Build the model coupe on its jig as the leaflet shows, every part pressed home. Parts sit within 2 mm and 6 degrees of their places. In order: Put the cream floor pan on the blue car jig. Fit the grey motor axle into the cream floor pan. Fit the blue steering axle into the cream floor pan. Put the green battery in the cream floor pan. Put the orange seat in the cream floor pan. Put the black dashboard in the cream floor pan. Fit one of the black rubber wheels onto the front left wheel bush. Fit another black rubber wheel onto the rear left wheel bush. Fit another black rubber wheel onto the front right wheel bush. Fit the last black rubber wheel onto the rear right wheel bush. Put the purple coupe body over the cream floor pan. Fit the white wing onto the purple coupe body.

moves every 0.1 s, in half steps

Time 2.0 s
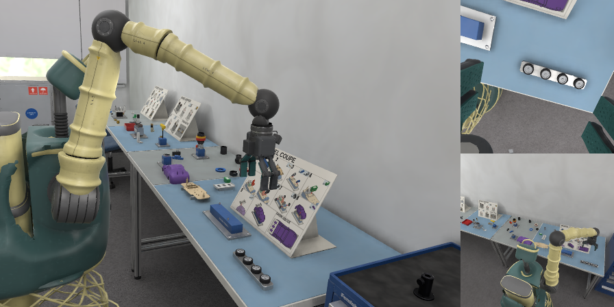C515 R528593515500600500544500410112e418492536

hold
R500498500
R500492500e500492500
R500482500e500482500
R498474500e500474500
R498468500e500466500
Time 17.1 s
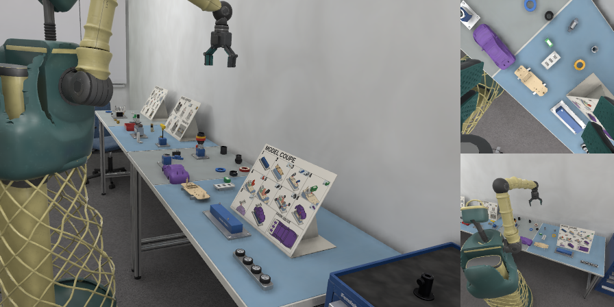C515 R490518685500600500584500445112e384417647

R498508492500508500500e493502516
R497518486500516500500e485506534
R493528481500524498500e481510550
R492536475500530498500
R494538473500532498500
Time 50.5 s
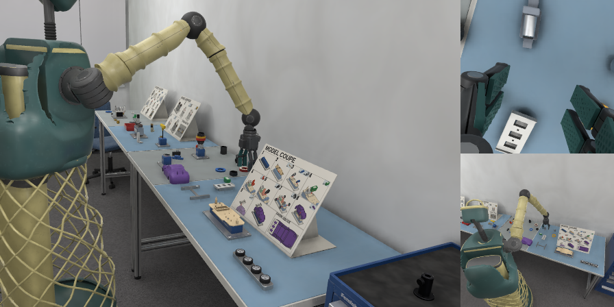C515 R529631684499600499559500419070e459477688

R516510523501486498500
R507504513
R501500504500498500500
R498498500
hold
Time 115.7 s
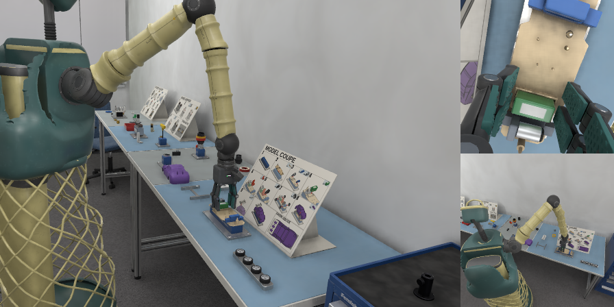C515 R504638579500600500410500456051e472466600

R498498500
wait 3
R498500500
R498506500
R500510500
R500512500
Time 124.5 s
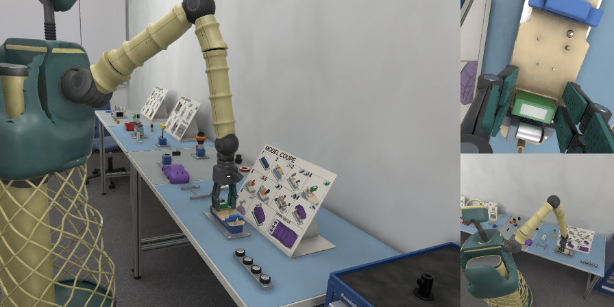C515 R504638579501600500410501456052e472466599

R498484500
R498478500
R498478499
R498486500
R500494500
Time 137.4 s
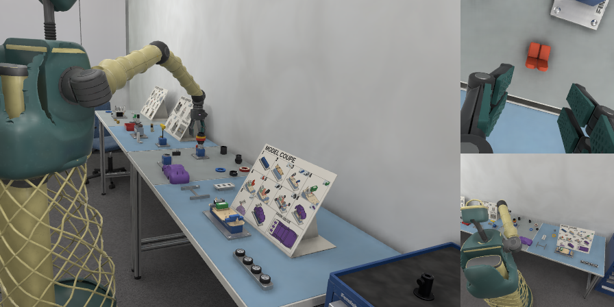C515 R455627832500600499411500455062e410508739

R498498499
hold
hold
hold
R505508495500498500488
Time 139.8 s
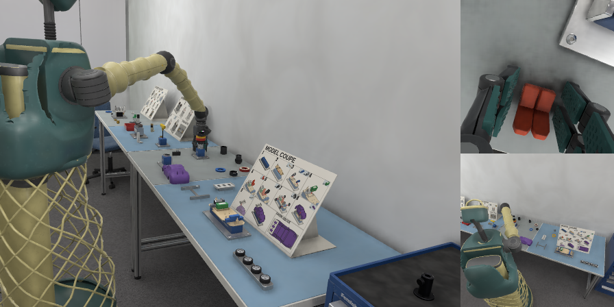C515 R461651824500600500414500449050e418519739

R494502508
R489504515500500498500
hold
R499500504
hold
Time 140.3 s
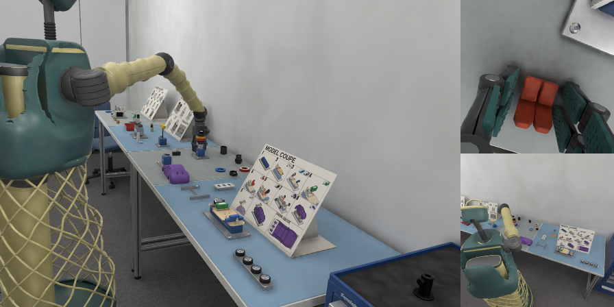C515 R459651826501600500414501449050e416521740

R500498500
R498498500500500500475
hold
hold
hold
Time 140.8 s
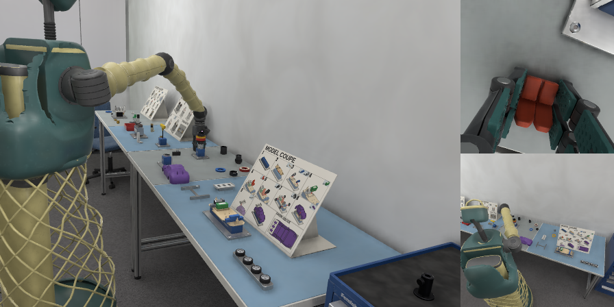C515 R459651826501600500414500449035e416521740

hold
R500500500
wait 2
R500500500500500500515
R500500500500500500511
hold
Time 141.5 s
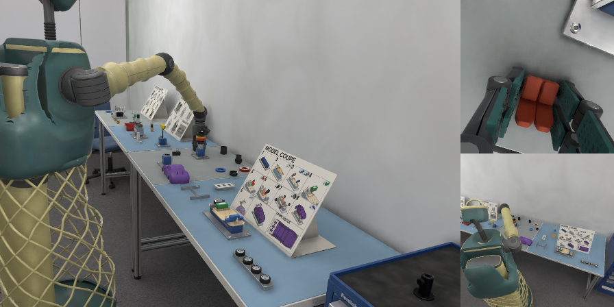C515 R459651826500600500414500449046e416521740

hold
hold
hold
R503498495
R507498488
R509498486500500502500
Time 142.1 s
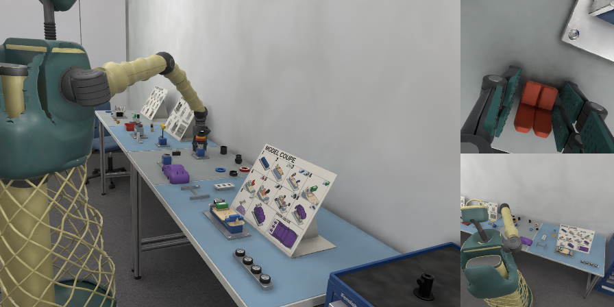C515 R460651825500600500414500449046e417520740

hold
hold
hold
hold
hold
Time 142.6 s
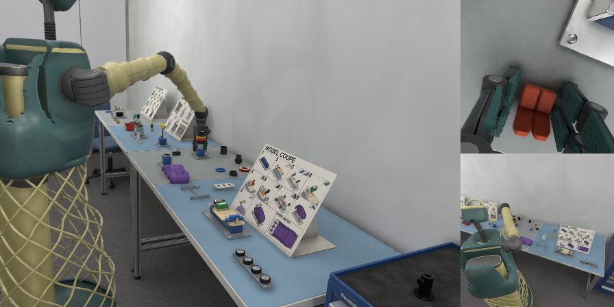C515 R461651824500600500414500449046e418520739

hold
R500500500500500500479
hold
hold
hold
hold
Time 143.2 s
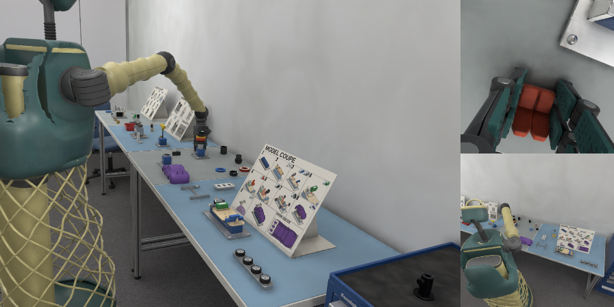C515 R461651824500600500414500449035e418520739

hold
R498478500
R498454500
R498426500
R498412499
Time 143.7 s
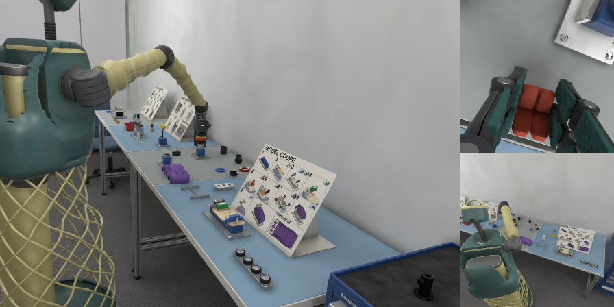C515 R461639824500600501414500449035e417513738

R492412492
R485420481e487426480
R477430471498502500500
R466438461498504500500
R456448453498504500500
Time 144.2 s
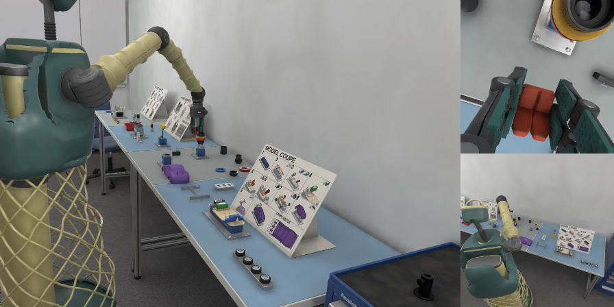C515 R454620817500600501413500451035e411491732

R450456444498504500500
R446460437498506500500e466422467
R448462434
R457468432499504502500
R467474430499506502500
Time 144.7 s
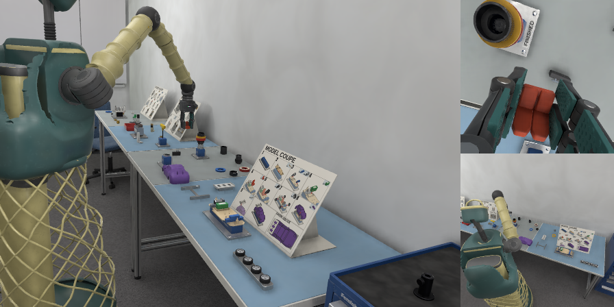C515 R441609799500600500411500455035e401470723

R476482425
R486490421
R498496414
R508502410
R512506411e524466462
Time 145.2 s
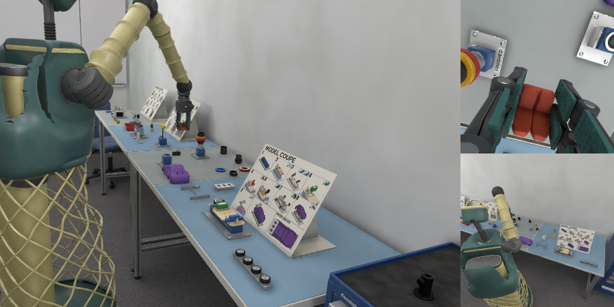C515 R439608778500600500410500455035e401457713

R512506413
R512508411
R512508409
R513506409
R516502412
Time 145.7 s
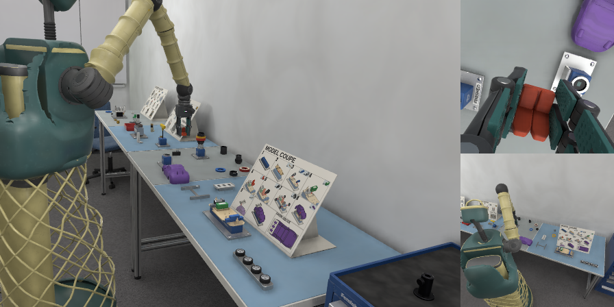C515 R443610751499600500411500455035e408449702

R516502410e529478458
R512504409
R513504409
R513504409
R514504410
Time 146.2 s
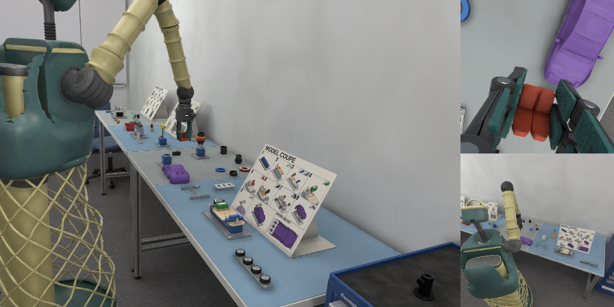C515 R447611728499600500410499456035e416443690

R514506410
R513506407
R513506407
R516504410
R518504411
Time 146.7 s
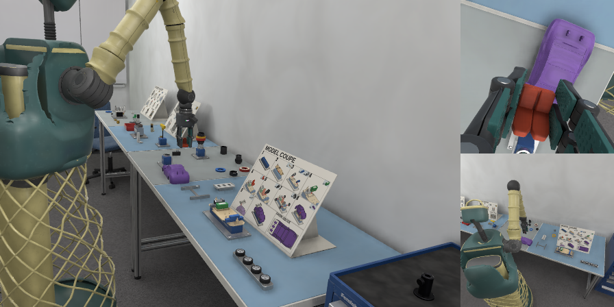C515 R452613700499600500410499455035e426440677

R525504414e535494449
R529502415
R533504414
R536504416
R536504418
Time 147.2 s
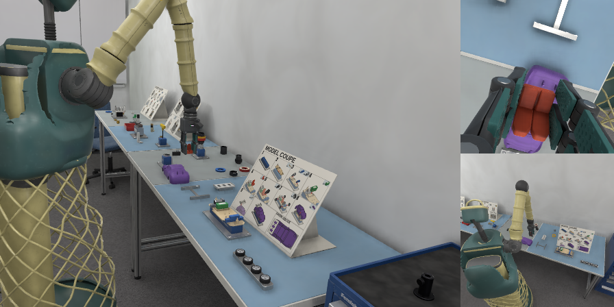C515 R460614676499600501411499455035e437439661

R537506420
R539504421
R540504419
R540504417
R540506417
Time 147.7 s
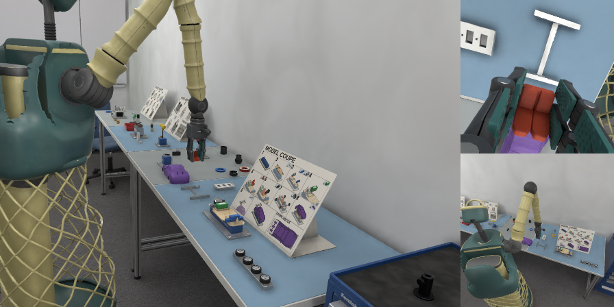C515 R471616653499600501411499455035e446440643

R540504417e528506434
R540504417
R538504417
R534504424
R522500454
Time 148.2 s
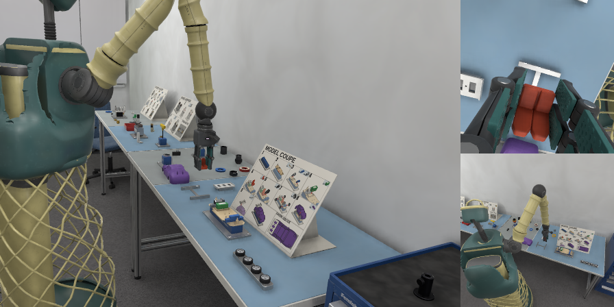C515 R480617632499600501411499455035e453443623

hold
R500498500
hold
R503498493
R518502461
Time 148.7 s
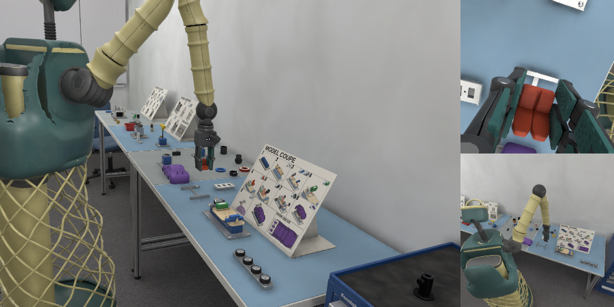C515 R481617629499600500410499455035e453443622

R533506429
R538508417
R538506415
R538502417e502514428
R539502419
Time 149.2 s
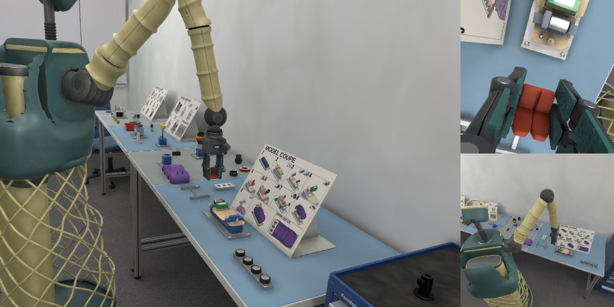C515 R492619606499600500410499455035e455446601

R538504415
R540504415e507516461
R540506417e510516481
R539506419e513516487
R535506420e516518490
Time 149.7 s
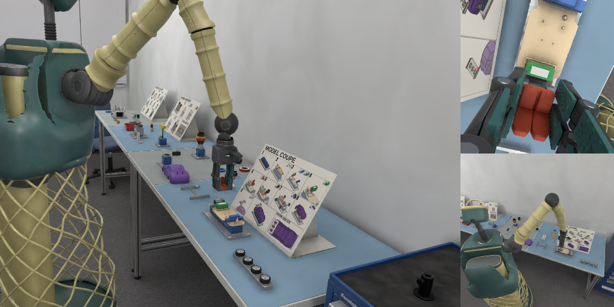C515 R503621583499600500410499455035e457451589

R532510425e519520495
R521528450e531530503
R513544476e539536509
R504548493
R500538500
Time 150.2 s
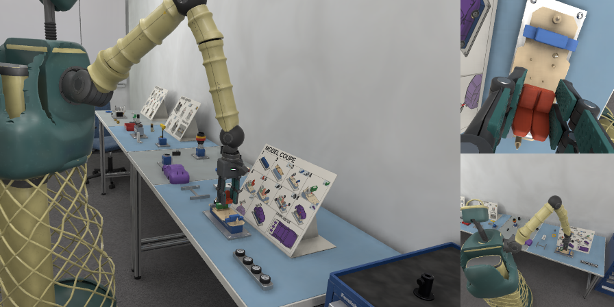C515 R507631573499600500410499456035e465460589

R496518501
hold
hold
hold
hold
